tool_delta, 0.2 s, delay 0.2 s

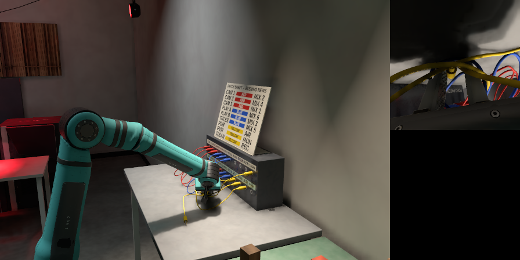R 49 586 1390, -2 67 74, -100 0 -2, 24. Camera 604, 0 20 98, 100 1 0

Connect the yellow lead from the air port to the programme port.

R508499494500500500490
